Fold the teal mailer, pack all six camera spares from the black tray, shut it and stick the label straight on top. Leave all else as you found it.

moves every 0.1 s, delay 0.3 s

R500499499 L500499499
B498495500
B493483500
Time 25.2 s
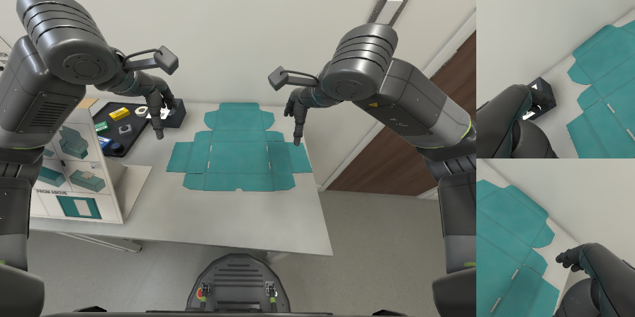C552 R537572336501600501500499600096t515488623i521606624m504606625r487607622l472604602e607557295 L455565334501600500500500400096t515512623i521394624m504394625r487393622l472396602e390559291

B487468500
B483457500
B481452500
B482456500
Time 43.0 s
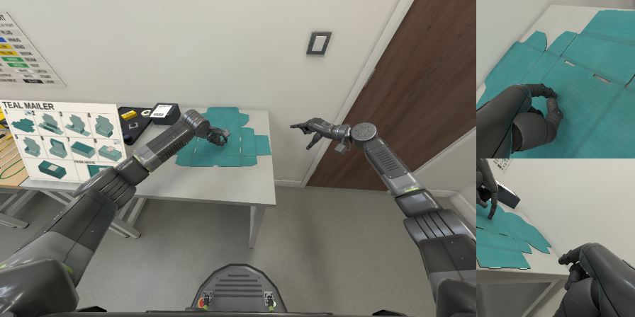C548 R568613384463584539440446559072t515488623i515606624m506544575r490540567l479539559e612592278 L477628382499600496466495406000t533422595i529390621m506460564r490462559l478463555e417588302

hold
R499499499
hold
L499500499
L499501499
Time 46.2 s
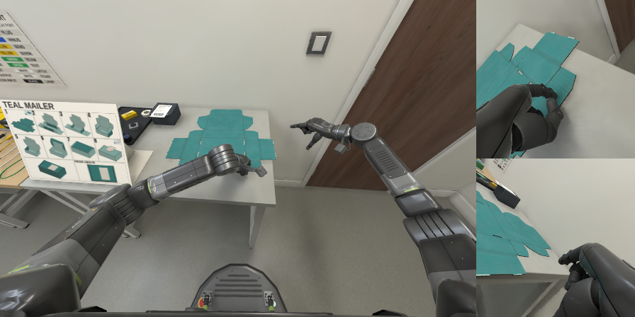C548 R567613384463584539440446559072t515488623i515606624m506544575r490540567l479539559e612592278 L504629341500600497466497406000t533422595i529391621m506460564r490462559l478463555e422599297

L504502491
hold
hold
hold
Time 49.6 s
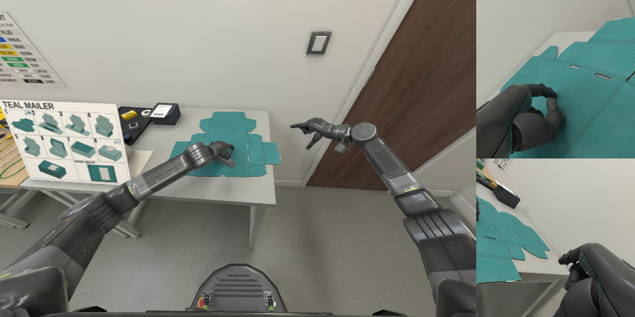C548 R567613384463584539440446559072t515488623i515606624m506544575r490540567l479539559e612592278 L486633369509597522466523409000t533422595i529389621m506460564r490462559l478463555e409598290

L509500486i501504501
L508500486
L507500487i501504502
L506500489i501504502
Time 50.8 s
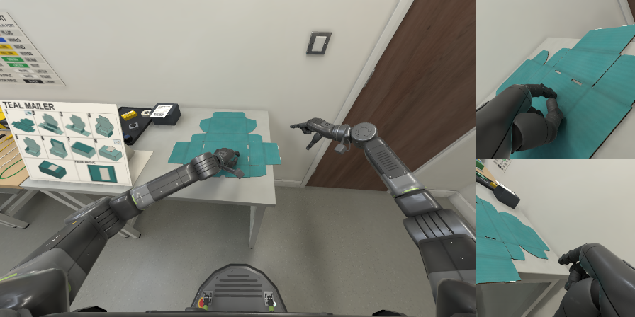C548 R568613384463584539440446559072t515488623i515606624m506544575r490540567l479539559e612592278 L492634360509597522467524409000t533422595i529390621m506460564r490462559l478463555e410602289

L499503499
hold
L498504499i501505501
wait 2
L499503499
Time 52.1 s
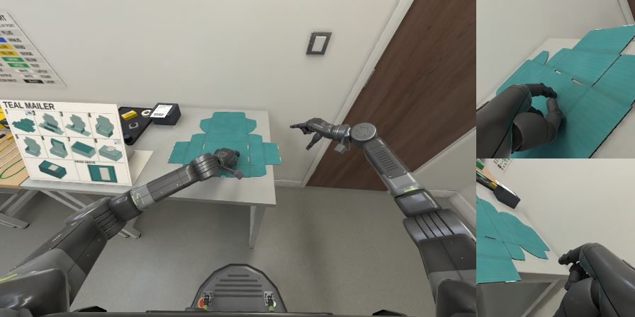C548 R568613384463584539440446559072t515488623i515606624m506544575r490540567l479539559e612592279 L492634360509597523467525409000t533422595i529389621m506460564r490462559l478463555e410602288

L507503487
L506502489
L505502491i501508503
L503503493
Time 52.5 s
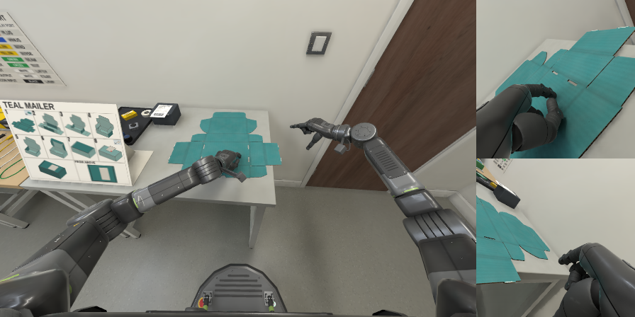C548 R568613384463584539440446559072t515488623i515606624m506544575r490540567l479539559e612592278 L494634357509597523467525409000t533422595i528389621m506460564r490462559l478463555e411603288

L502503495i501508503
hold
hold
Li502508502
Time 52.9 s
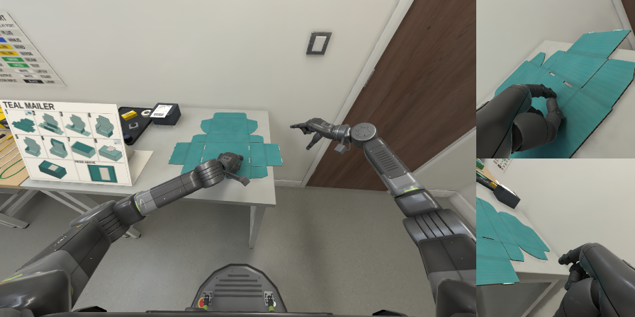C548 R568613384463584539440446559072t515488623i515606624m506544575r490540567l479539559e612592278 L497634354509597523467525409000t533422595i528389621m506460564r490462559l478463555e412605287

R498499498 L499502498
R493498492499501499500t500505502i500495502m500500499r500500499 L498497498
R488497485499503499500t500502501i500498501 L497492499i501508502
R482496478498505498500t500505502i500495502 L496487500i500507502
R479496475498506498500 L495485501i499505501
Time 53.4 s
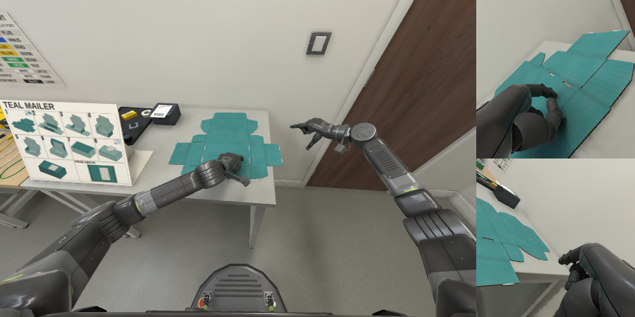C548 R567613383463585539440447560071t515489623i515604624m506544574r490540567l479539559e613592278 L497634353509597523467524409000t533422595i530391621m506460564r490462559l478463555e412605287

R476496473497506498500t500507502i500493502 L494486502i499496499
R473497472497507498500t500501500i500499500m500500501 L493491503500502501500i499493498
R471497472497507497500t500503501i500497501 L491494505499504501500
R471497472497507498500t500513502i500488502m500500497r500501498l500501498 L488495507499506502500
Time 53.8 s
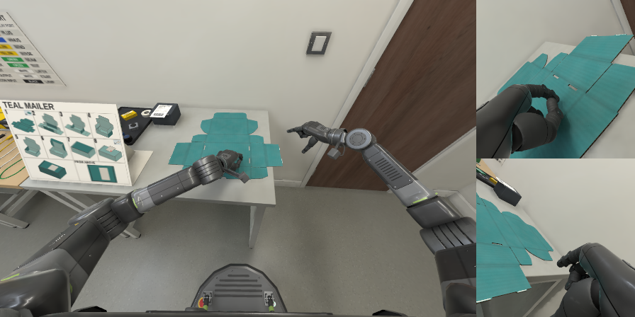C548 R561612376468586539443450565063t515494625i515600626m506544574r490540566l479539559e617590273 L495629353509597522467523409000t533422595i530398623m506460564r490462559l478463555e411603288

R470498473496508498500t500502499i500502499m500499500r500501500l500500501 L485494509498509502500
R469498474496509498500t500501498i500501498l500500501 L484495510498512502500i500499500
R470497477497509498500t500495498i500505498m500500502r500500501 L482495512497514502500
R471497479497509498500t499501499i499500499 L482496513497515503500
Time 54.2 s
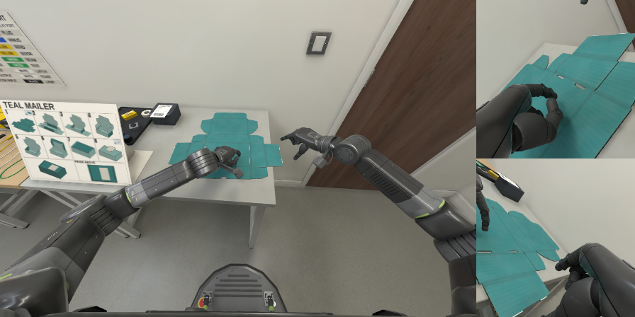C548 R549612363476589538449455573049t515503627i516590628m506544573r490540565l479540558e620590268 L491627356508598519459521411000t533422595i529391621m506460564r490462559l478463555e407598290

R471497482497508498500t500504499i500496500 L481495515497517504500
R472498485497508498500i500496500 L480496515497518504500
R472500488497508499500t500505495i500496498 L479496516497519504500
R471502490497509499500t500505493i500496495 L478496516497520504500
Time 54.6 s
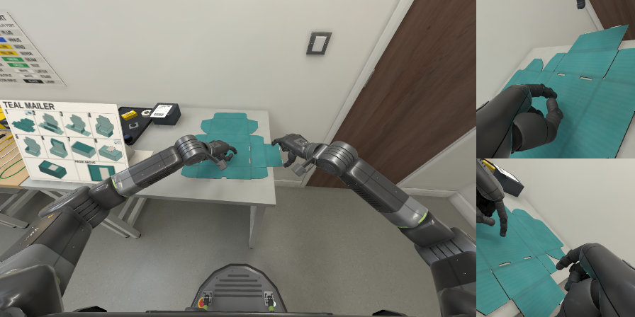C548 R539611356482591536456459580053t515501624i515594626m506544575r490540566l479539560e616596269 L485626361507599515443516419000t533422595i529390621m506460564r490462559l478463555e403593291

R470504491497510499500i500495492 L479495516496520504500
R469505491497510499500t500505500i500494498m500500499 L480496515496520504500
R468507491497510499500t500514499i501485497m500500497r500500497l500500498 L481497514497519504500
R468509492497511499500t500503493i500497493m500499500r500499500l501500500 L482497514497519504500
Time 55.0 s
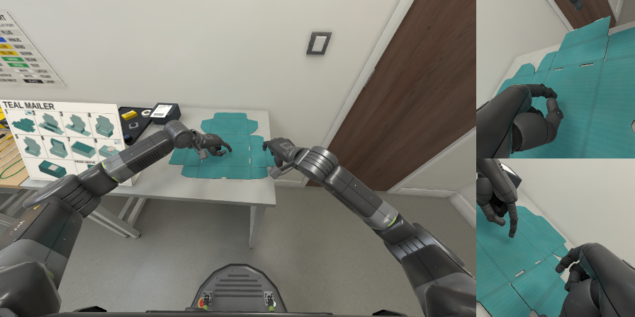C548 R528612351487593534466463586042t515508619i515587622m506544575r490540566l479539560e606604273 L477625367504600509423509436000t533422595i529390621m506460564r490462559l478463555e400585294

R469511493497511499500t500500491m500500501r500500501 L483497513497518504500
R469512493497511499500t500496493i500505493l500500501e460511511 L485497512497517503500
R471512493497510499500t500500499i500501499 L486498510498514503500
R472512494497510499500t500507499i500493498m500500498r500500498l500500498 L488498509498513503500
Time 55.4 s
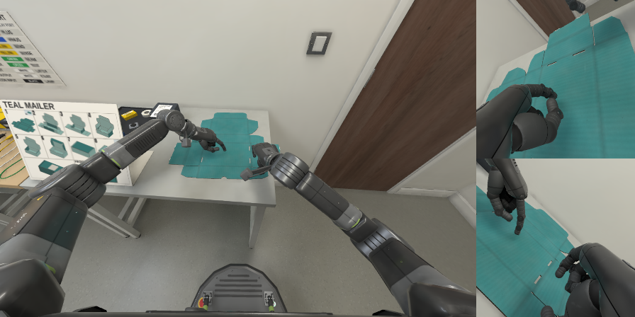C548 R514616348494595532480468593031t515515612i516579613m506543574r490540566l479539559e587612280 L468624373500600502408501461000t533422595i529390621m506460564r490462559l478463555e405579300

R476511495498509499500t500502498i500498498m500499500r500500499l501500500 L491498507498510503500
R478510496498508499500t500505498i500495498m500500499r500500499l500500499 L494498505499508502500
R483508497499506500500t500497498i500503497m500500501r500500501l500500501 L496499503
R487507498499505500500t500500499i500500499 L498500501500502501500
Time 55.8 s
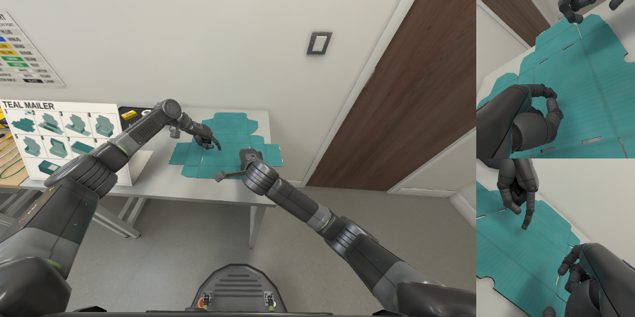C548 R504620346498596528491471595028t515517610i516576611m506544573r490540565l479539559e576615282 L463624377497600499403497477000t533422595i529390621m506460564r490462559l478463555e410577303

R493504498t501510496i501491496m500500498r500500498l500500499 L499503500
Rt501500499i500499500m500500501r500500501l500500501 L501506499
Ri500502500m500500501r500500501l500500501 L501509499500500500500
L501510499
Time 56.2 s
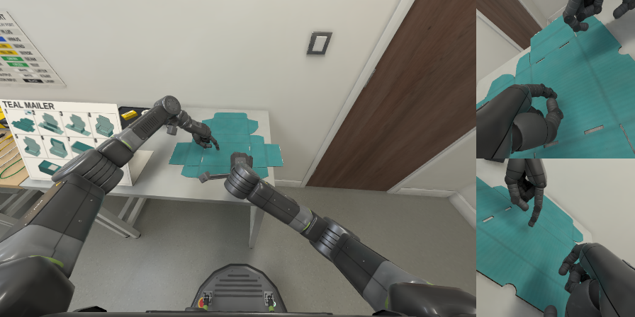C548 R498624345501596527499473596024t516520607i516574608m506543574r490540565l479539559e565617282 L461624378495600499402495482000t533422595i529390621m506460564r490462559l478463555e414575306

L501510499
L501508499
L501504499
hold
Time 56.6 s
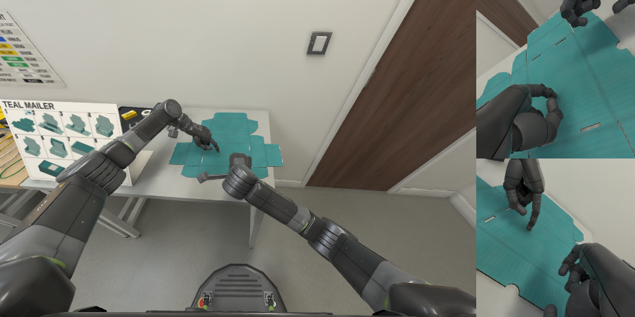C548 R497624345501596527499473596028t516517607i516576608m506543574r490540566l478539560e565617282 L461628378495600499402495483000t533422595i529390621m506460564r490462559l478463555e415577305

R501499500
hold
hold
Li499501500
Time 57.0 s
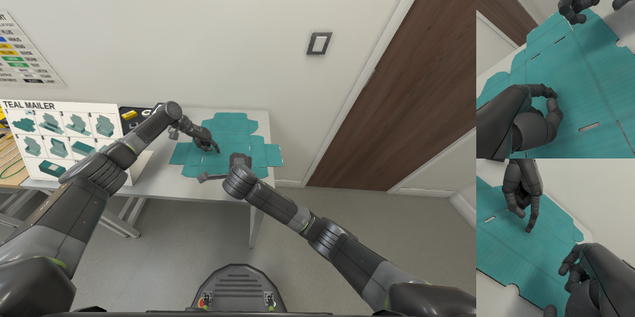C548 R498624345501596527499473596028t516517607i516576608m506543574r490540566l478539560e565617282 L461629378496600499402496483000t533422595i529390621m506460564r490462559l478463555e416578306

hold
R502499499
Li499501501
hold
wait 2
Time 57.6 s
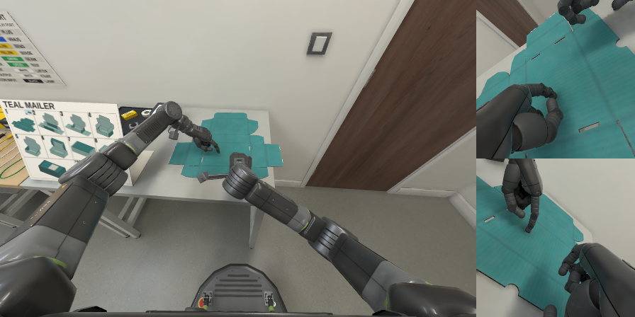C548 R498624345501596527499473596028t516517607i516576608m506543574r490540566l478539560e565617282 L461629378497600499402496483000t533422595i529390621m506460564r490462559l478463555e416578306

R501504501497500500500
R501508502494500500500
R502512503492500500500
R502512502492500501500
R502511502493500501500 Li499501500
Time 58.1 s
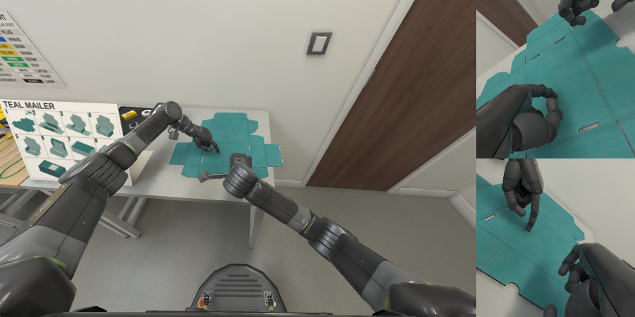C548 R498626346501597523499477597028t516517607i516576608m506543574r490540566l478539560e565617283 L461629378497600499402497483000t533422595i529390622m506460564r490462559l478463555e416578306

R501509501495500500500
R501507500
R501504499
R501503499
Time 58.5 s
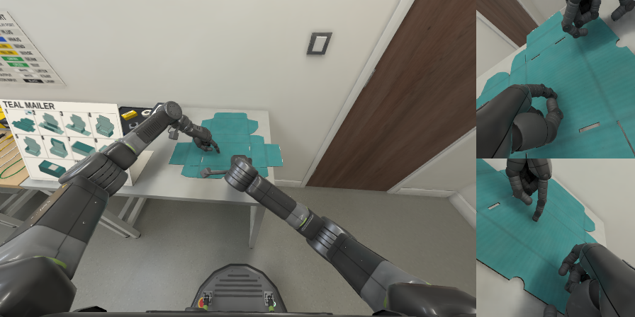C548 R498631346501599514500486599028t516517607i516576608m506543574r490540566l478539560e564617282 L461629378497600499402497483000t533422595i529390621m506460564r490462559l478463555e416578306

hold
hold
hold
R501499501
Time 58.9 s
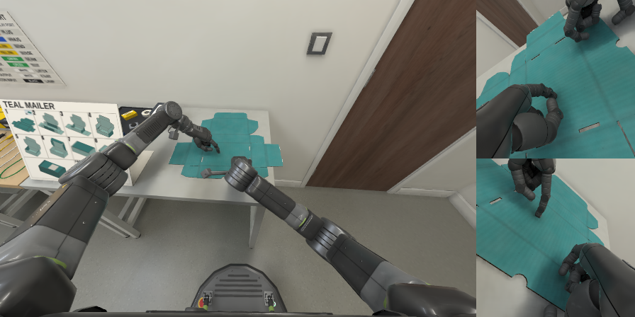C548 R498632346501599513499487599028t516517607i516576608m506543574r490540566l478539560e564617282 L461629378497600499402497483000t533422595i529390621m506460564r490462559l478463555e416578306

R501499502
R500499503e501497504
R500499504
R501499505
R501499505
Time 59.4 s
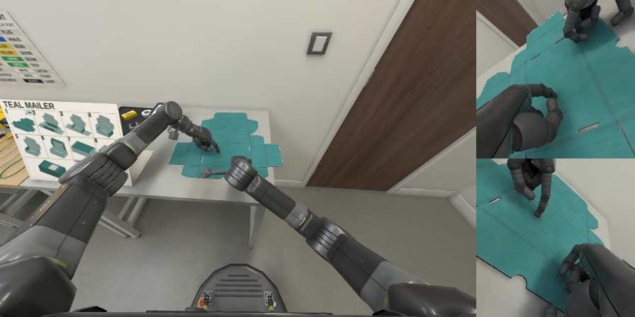C548 R498632347501599513499487599028t516517607i516576608m506543574r490540566l478539560e564617282 L461629378497600499402497483000t533422595i529390621m506460564r490462559l478463555e416578306

R501499503
R501499503
Rt500501499 Li499501501
Li500501501
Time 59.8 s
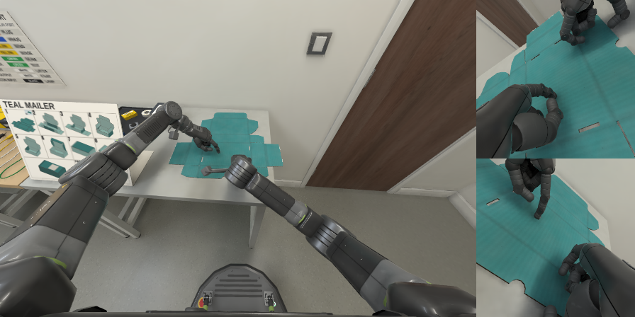C548 R498632349501599513499487599028t516516607i516576608m506543574r490540566l478539560e564616284 L461629378497600499402497483000t533422595i528390621m506460564r490462559l478463555e416578306

hold
Rt500501499
hold
L500503498i501501501
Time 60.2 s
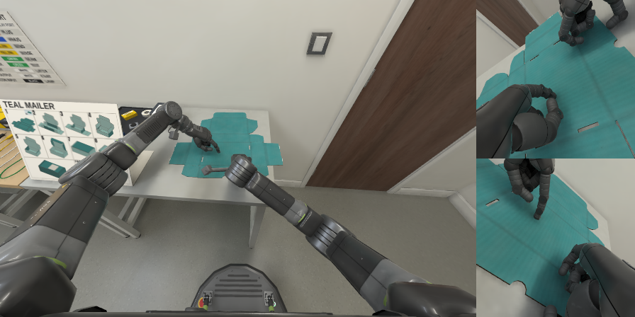C548 R498632349501599513499487599028t516517607i516576608m506543574r490540566l478539560e564616284 L461629378497600499402497482000t533422595i527389621m506460564r490462559l478463555e416578306

L500504498
Li502501500
R501498500 Li502501500
R501497501 L501504498
R501496501 Li502502501
R500495501
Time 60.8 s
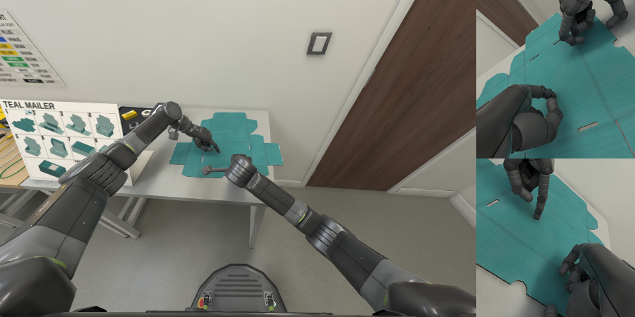C548 R498632349501599513499487599027t516517606i516576608m506543574r490540566l478539560e564616284 L461629378497600499402497482000t533422595i528389621m506460564r490462559l478463555e416578306

R500494501t499501500 Li502504501
R500493501
R501494500
R501494500t501499500
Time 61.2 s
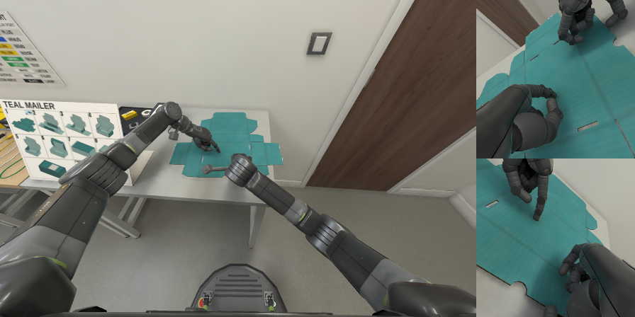C548 R498632350502599513499487599028t516517606i516576608m506543574r490540566l478539560e563616284 L461629379497600499402497482000t533422595i528388621m506460564r490462559l478463555e416578306

R501495500t501499500 Li502504501
R500496500
hold
Li502505502
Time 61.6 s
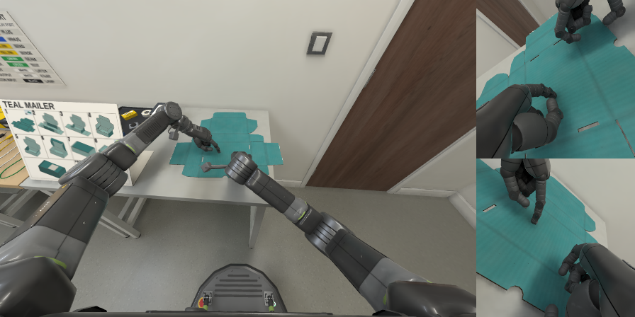C548 R498629350501599513500487599027t516518606i516576608m506543574r490540566l478539560e563615285 L462629378498600499402497482000t533422595i529389621m506460564r490462559l478463555e415578305

R501499499
hold
R501499498
R501501495
R501503492 Li502505502
R501504491
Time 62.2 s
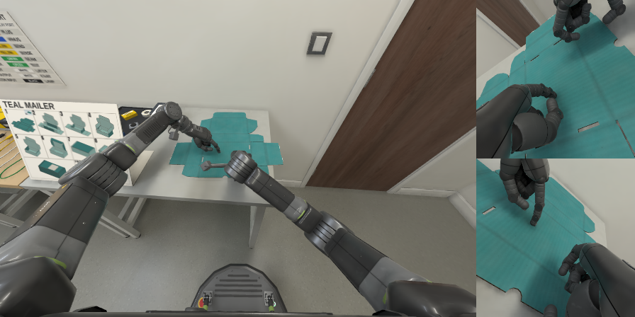C548 R498629350501599513499487599028t516517606i516576608m506543574r490540566l478539560e563615285 L462629378498600499402497482000t533422595i529389621m506460564r490462559l478463555e415578305

R501504492 Li502506502
R501505495
R501505497
R501504499
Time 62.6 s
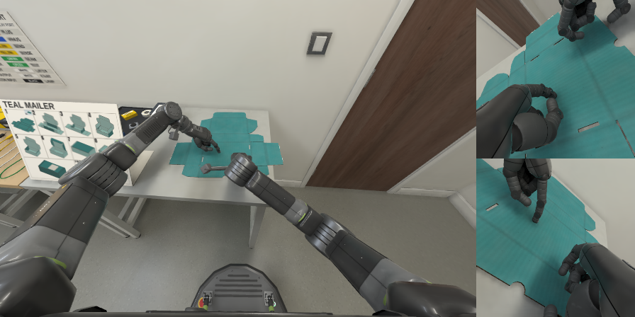C548 R498630348501599513499487599028t516517606i516576608m506543574r490540566l478539560e563616284 L462629378498600499402497482000t533422595i529389621m506460564r490462559l478463555e415578305

R500503499
R500502499 Li501506502
R500501499
hold
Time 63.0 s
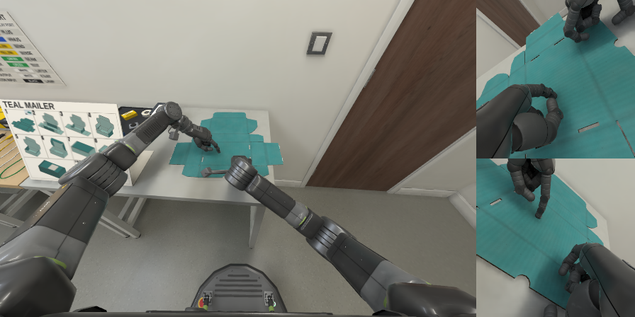C548 R498632347501599513499487599028t516517606i516576608m506543574r490540566l478539560e564617282 L462629378498600499402497482000t533422595i529390621m506460564r490462559l478463555e415578305

R501500499
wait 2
R501501500
hold
R501502501
R501503501
Li501507502
hold
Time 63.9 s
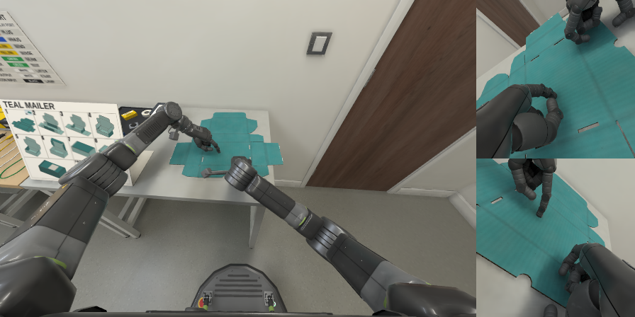C548 R498633347501599513499487599027t516517606i516576608m506543574r490540566l478539560e564617283 L462629379498600499402497482000t533422595i529390621m506460564r490462559l478463555e416578306

hold
R501503501 Li502506502
R501502502
R501502504
R501502504
R501502504
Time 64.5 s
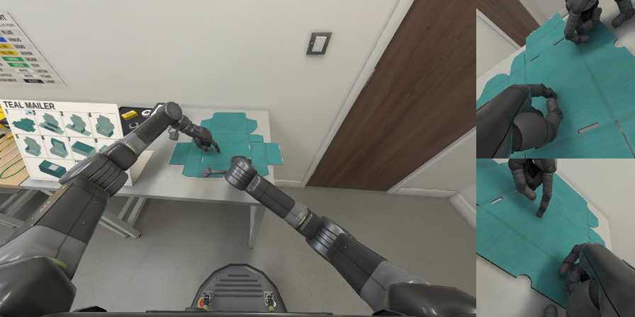C548 R498633348501599513499487599027t516517606i516576608m506543574r490540566l478539560e563617283 L462629379498600499402497482000t533422595i529390621m506460564r490462559l478463555e416578306

R501502504
R501502504
R501502504
R501502503
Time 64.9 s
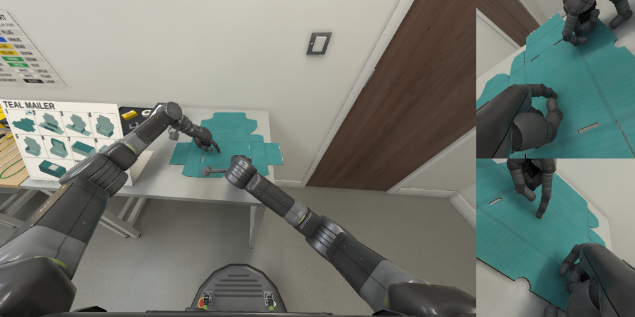C548 R498633349501599513499487599028t516517606i516576608m506543574r490540566l478539560e563617283 L462629379498600499402497482000t533422595i529390621m506460564r490462559l478463555e416578306

R501502503
hold
hold
hold
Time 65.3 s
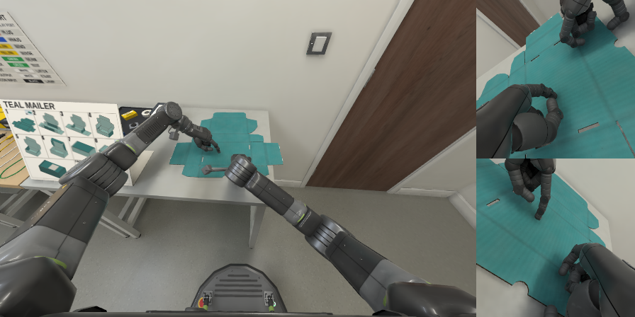C548 R498633350501599513499487599028t516517607i516576608m506543574r490540566l478539560e563616284 L462629379498600499402497482000t533422595i529390621m506460564r490462559l478463555e416578306

R502496502t500497502i499504502 L498498498i501506502
R502490501 L497492498e495492501
R502484501t498493509i499507508 L496487499
R503483499t498496505i499503504 L497484499i500501500
R507486501500500500500t499495508i500506510e505493507 L497488498i499496499
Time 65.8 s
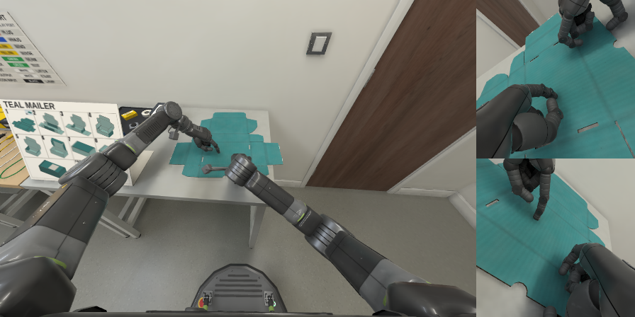C548 R498631350501599513500487599032t516514608i516579609m506543574r490540566l478539560e563616284 L461628378496600499402496482000t533422595i530394623m506460564r490462559l478463555e415577305

R512490504498500500500i500502503 L496493499500499500500i499495498
R519493511497500500500t501496507i501506509 L495498499500496500500i499496499
R525494516495500500500t501498504i500502502 L494499500500494500500
R532494521494500500500t500495505i500505505e522483513 L493499500500491500500i500499500
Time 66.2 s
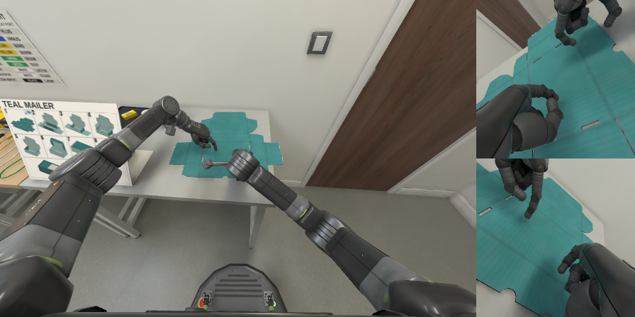C548 R501626351502599512499488599042t515508618i515586619m506543574r490540566l478539560e564614287 L459624378496600499402496482000t533422595i529392622m506460564r490462559l478463555e413575305

R536493524493500501500t500497503i500501502e527479516 L492499501501489500500
R541493528492500501500t499493502i500506502e524479515 L490499501501487500500
R542495530491500500500t502498501i500501501e517481512 L490499500501485500500
R543495531491500500500t500494500i500506500 L488498501501483499500
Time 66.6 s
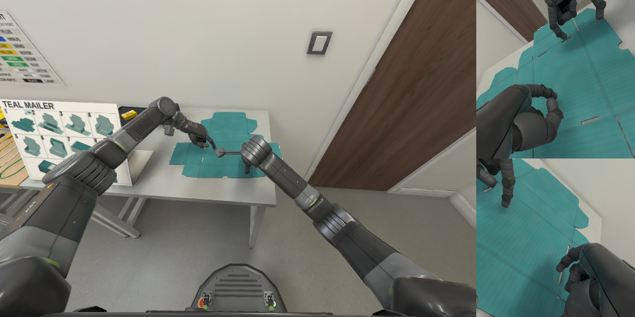C548 R512624359502600504499496600050t515503624i515592625m506543574r490540566l478539560e572608291 L456624378496600499404496471000t533422595i529390622m506460564r490462559l478463555e409575303

R543495531492500500500t500499500i500501500 L488499501500482499500
R542496530492500500500t499494500i500505500 L487500501500481499500
R538497528493500500500t500497500i500503500 L487499502501481500500
R534498525494500500500t500492499i500507499 L486499502501480500500
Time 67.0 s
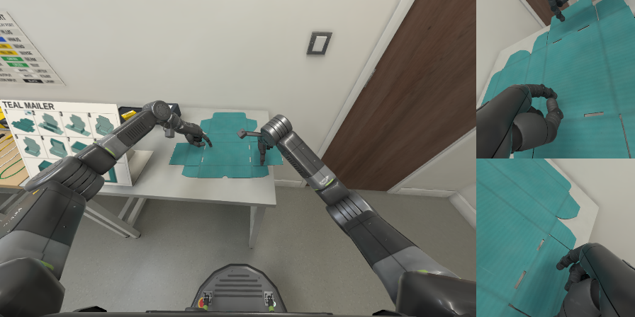C548 R529623371501600492499508600057t515498625i515596625m506543574r490540566l478539560e578600296 L452624379497600498413497450000t533422595i529390622m506460564r490462559l478463555e403576299

R528498521495500500500t500497499i500503499 L487499502501480499500
R520498516496500500500t500495499i500505499 L487499501501479499500
R512498510 L487499501501479499500
R506501506 L487498501501479499500
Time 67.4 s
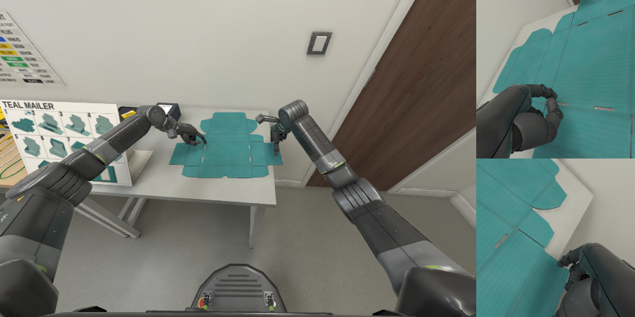C548 R542622381501598482499518598068t515490624i515603625m506543574r490540566l478539560e579593301 L447624380498600499430498429000t533422595i529390622m506460564r490462559l478463555e397576295

R503505503 L487499502501480500500
R501509502t500499500 L489499502501481500500e495496497
R500512501 L489499502500481500500
R500512500 L490498501500483499500
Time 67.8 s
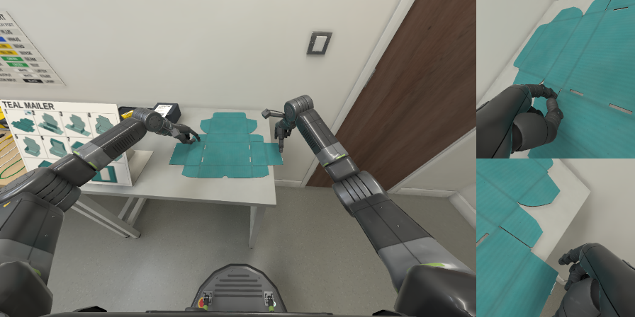C548 R545623385501598480499520598071t515489623i515605624m506543574r490540566l478539560e578590302 L441624381500600500453499412000t533422595i529390622m506460564r490462559l478463555e393576292

R500509500 L491499500500484499500
R500505499 L492499500501486500500
R500501499 L493499501501488500500
L495499500500491500500
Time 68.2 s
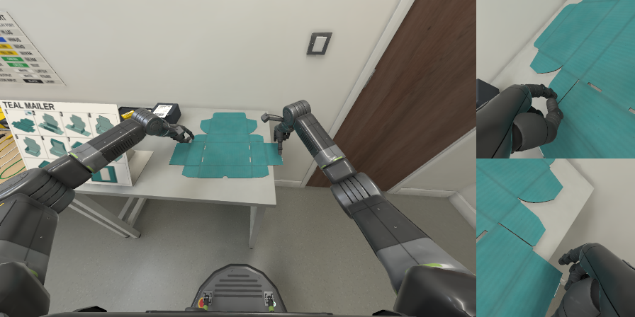C548 R545627385501598480499520598071t515488623i515605624m506543574r490540566l478539560e577591302 L438625382501600500473500404000t533422595i529390622m506460564r490462559l478463555e392575291

L497499500500493500500
L499499500500495500500
L500500499
L500503499
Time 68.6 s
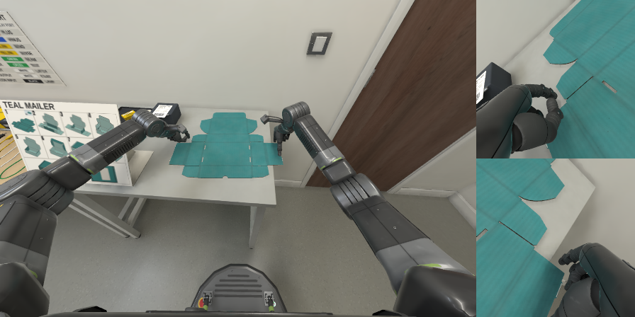C548 R545628385501598480499520598071t515488623i515605624m506543574r490540566l478539560e577592302 L435625383501600500489500401000t533422595i529390622m506460564r490462559l478463555e392576290

L500506499
L500509499
R501499499 L501510499
L501510499
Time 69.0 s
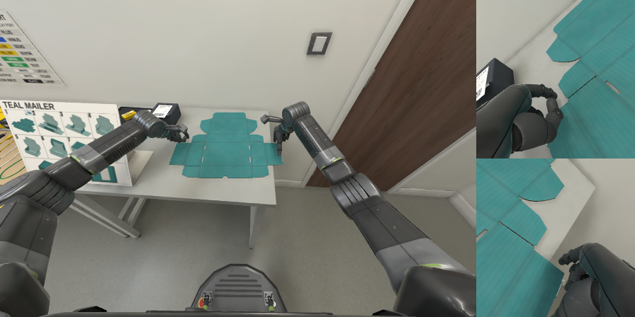C548 R545628385501598480499520598071t515488623i515605624m506543574r490540566l478539560e577592302 L435626383501600500491500400000t533422595i529390622m506460564r490462559l478463555e392577290

L501508499
hold
hold
hold
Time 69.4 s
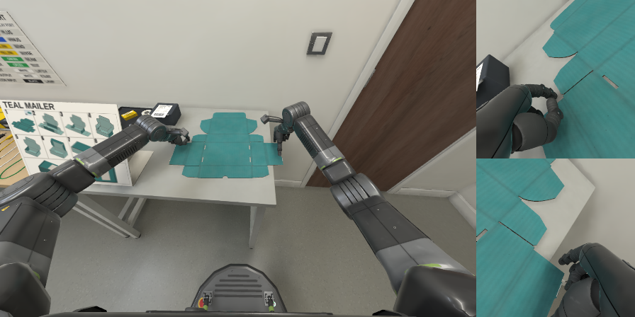C548 R545628385501598480499520598071t515488623i515605624m506543574r490540566l478539560e577592302 L435630383501600500491500400000t533422595i529390622m506460564r490462559l478463555e392578290

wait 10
Li500501500
hold
R500499497 L502500498
R499499495 L503500496
R499500493 L504499493
R500500491 L505499491i500501500
